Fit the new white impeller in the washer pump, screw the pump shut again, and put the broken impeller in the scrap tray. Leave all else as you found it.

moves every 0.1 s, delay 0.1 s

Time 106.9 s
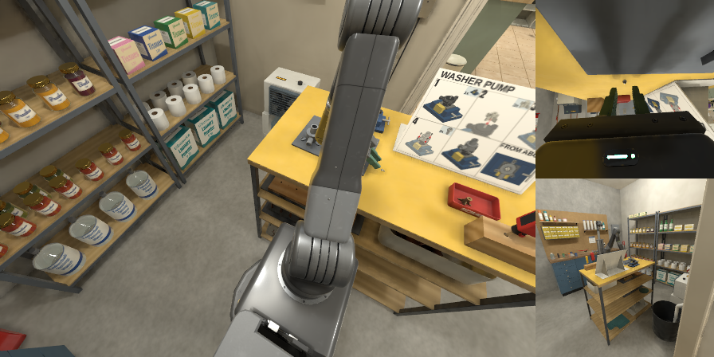C556 R601645372573562471537500593026e542528351 E529554

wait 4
R506504497
R512507495
R512507494
R509506495
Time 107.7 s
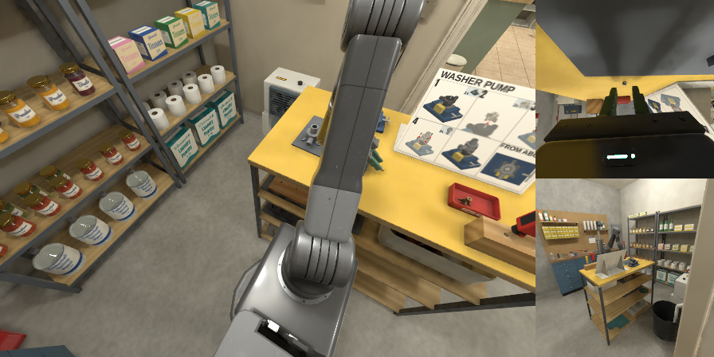C556 R603647372573562471537500593026e544530351 E529554

R507505496500499500500
R506505496
R504504498
R501503499
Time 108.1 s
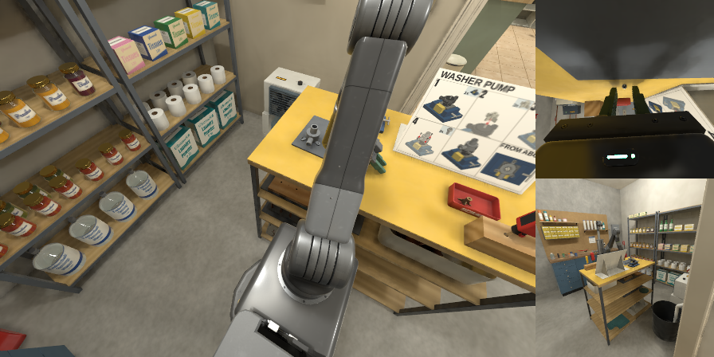C556 R607650370573562471537501593026e548531352 E529554

R500501499
hold
hold
R500500499500500500496
hold
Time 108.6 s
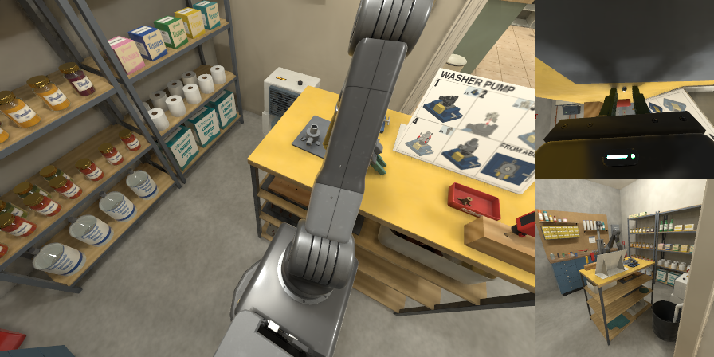C556 R607651370573562471537501593026e548532353 E529554

R500499499501500500496
R500499499501500500496
R500499499500500500496
R499500499500500500496
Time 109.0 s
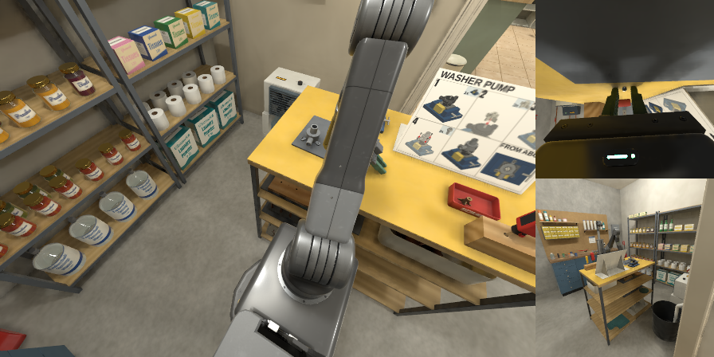C556 R607651370573562471537500593018e548532353 E529554

R499500499500500500496
hold
R500499499500500500496
hold
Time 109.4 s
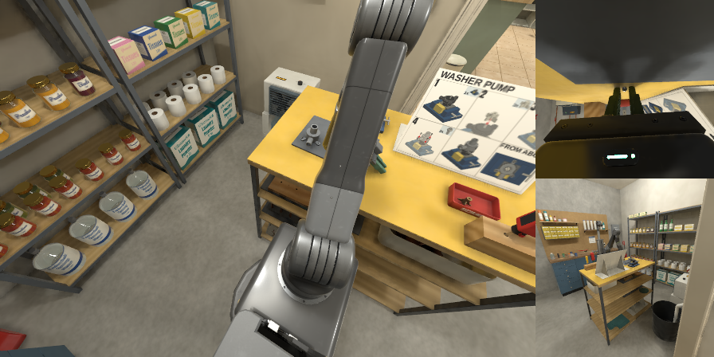C556 R607651370573562471537500593010e548532353 E529554

R500499500500500500497
hold
hold
hold
R500500498500500500497
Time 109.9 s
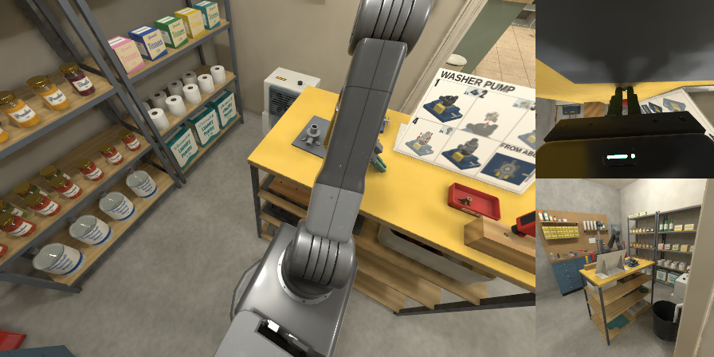C556 R607651370573562471537500593008e548532353 E529554

R500500499500500500505
hold
hold
hold
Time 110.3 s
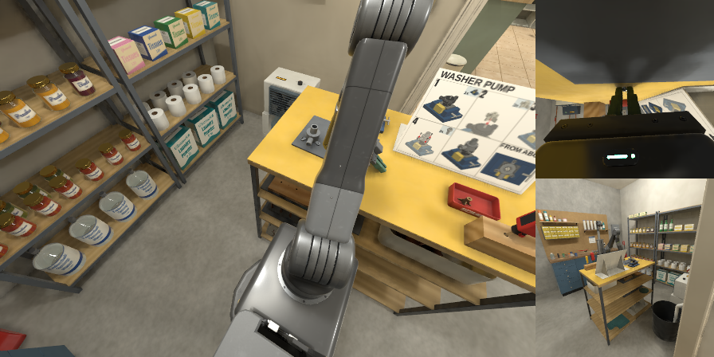C556 R607651370573562471537500593008e548532353 E529554

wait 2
R499491498
R498483499501501501500
R491483502503503505500
R483489507505506511500
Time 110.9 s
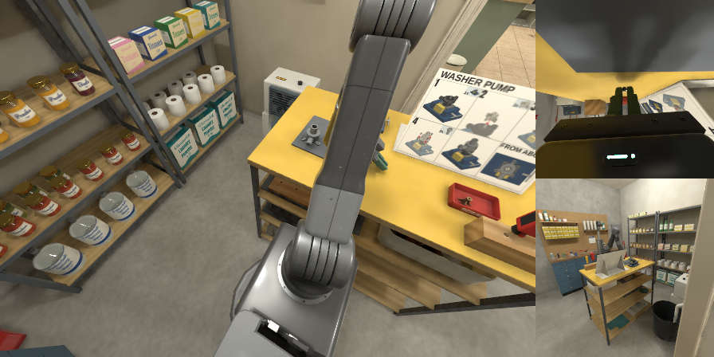C556 R606646370571564471538500593008e547529350 E529554

R473495511508509517500
R466497515511512521500
R462497517513513522500
R462497517514512523500
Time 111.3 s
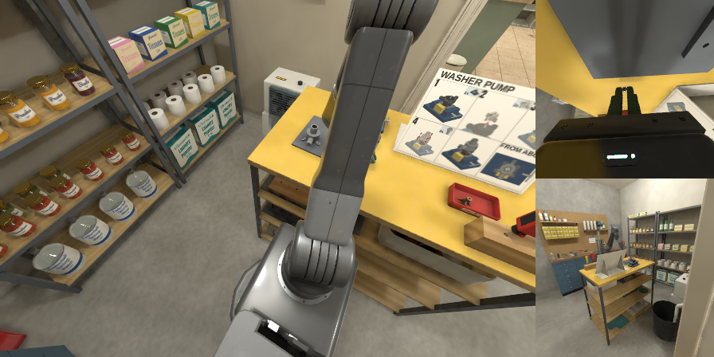C556 R594644376547584473551499586008e542523343 E529554

R462497517515512522500
R463496518516513521500
R463496519517513520500
R463495519518513520500
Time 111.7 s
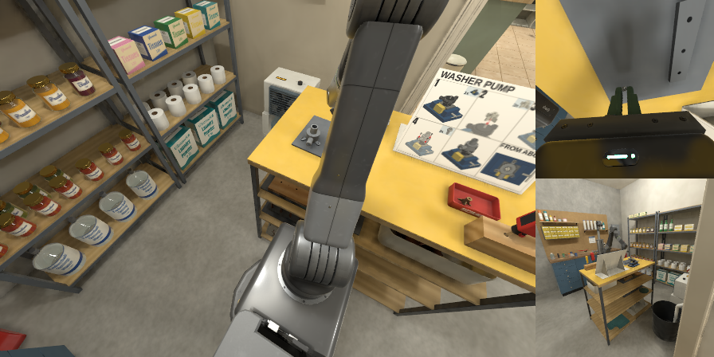C556 R577643384514598488567499575008e540518336 E529554

R464494520519513519500
R465493520519512518500
R467493518519512516500
R470495517518511513500
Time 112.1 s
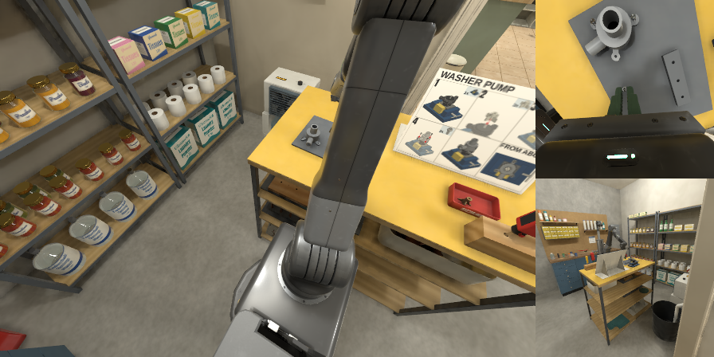C556 R561640394487598516579500561008e539515329 E529554

R478502515513508509500
R485509512508504505500
R491513509
R495512506501501501500
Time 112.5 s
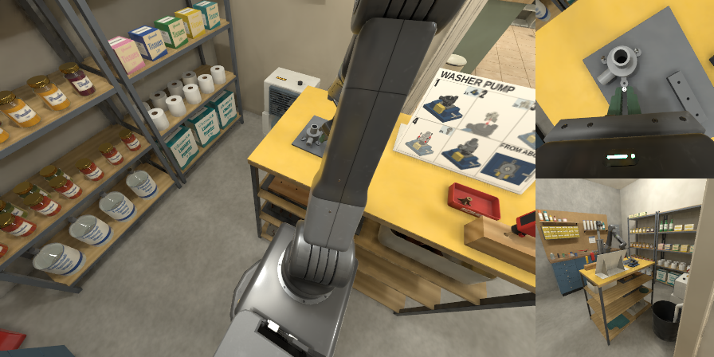C556 R553642400479592534585500553008e538514328 E529554

R498507503
hold
hold
hold
hold
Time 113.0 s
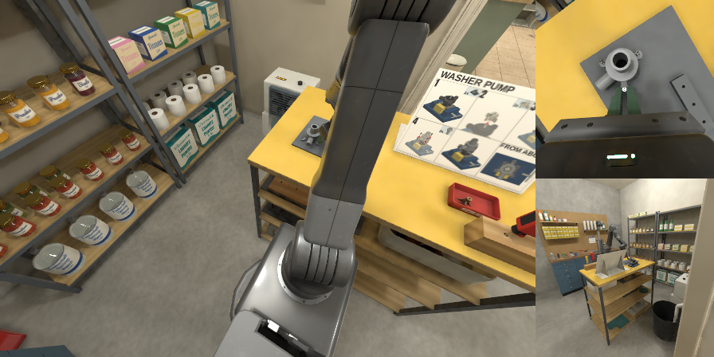C556 R552645402479591535585500552008e538516332 E529554

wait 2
R499503499
R498505500
R499505500
R500503500
R500502499
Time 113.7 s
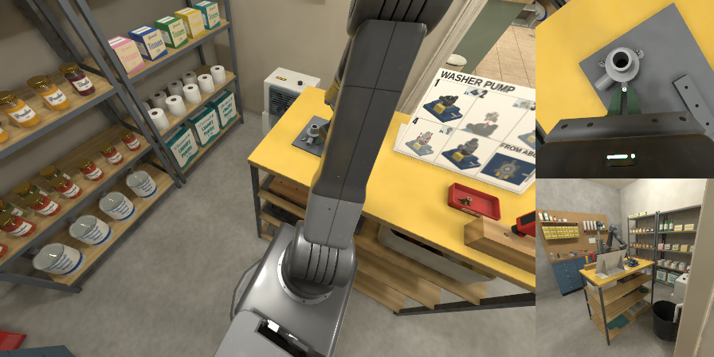C556 R551647402479591535585500552008e539517333 E529554

hold
R500501499
R500502499
R500502499
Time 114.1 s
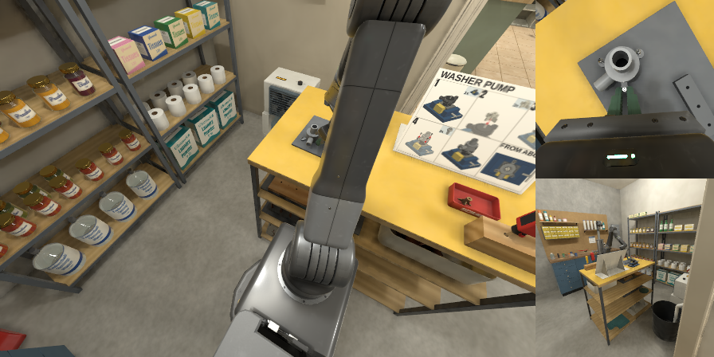C556 R551648402479591535585500552008e539517334 E529554

R500501499
hold
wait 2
R500500499500500500515
R500500499500500500511
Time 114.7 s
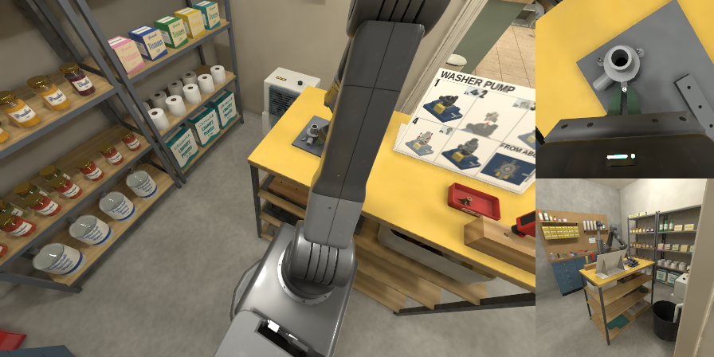C556 R551649402479591535585500552008e539517335 E529554

R500499499
hold
hold
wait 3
R501490496
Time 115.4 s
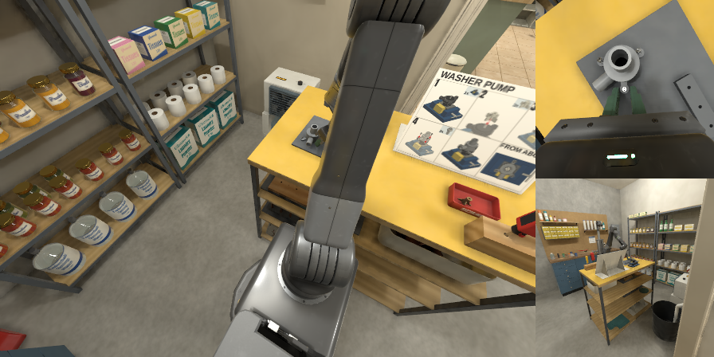C556 R551649402479591535585500552019e539517335 E529554

R503481494
R504476492
R503475494500501500540
R501476502497506499540
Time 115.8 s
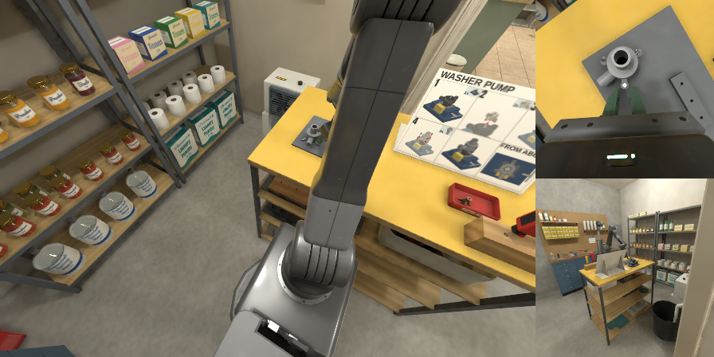C556 R552642400479591535585500552019e538514329 E529554

R499478512494513497540
R496482520492520496540
R494484525491524496535
R494487524489526497500
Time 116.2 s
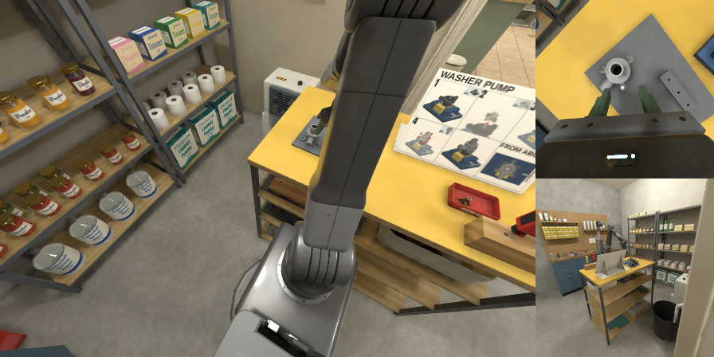C556 R552632405488594531594500535059e534512325 E529554

R496489521489527499500
R498491518489527500500
R499493514489526501500
R498494512490524501500
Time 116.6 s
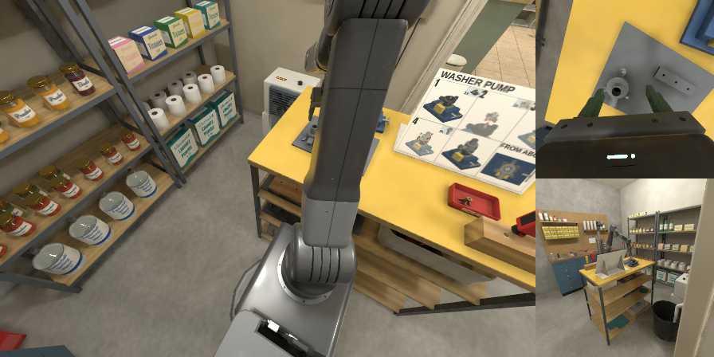C556 R550627414500599516600500496075e530516332 E529554

R499494510491522502500
R499495507493516502500
R499497504496510502500
R499498501498505501500
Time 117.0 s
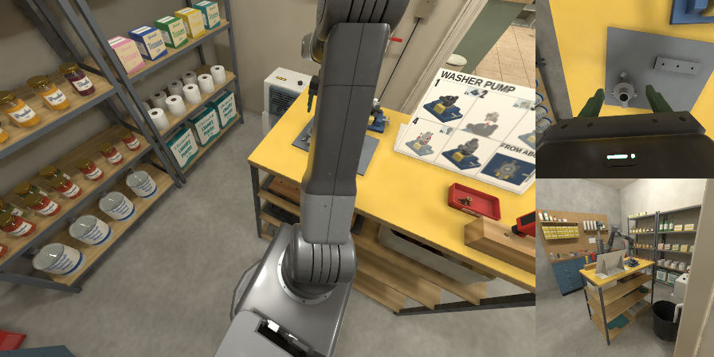C556 R550625419501600501593500464075e530520340 E529554

hold
hold
hold
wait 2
R496503490504500499500
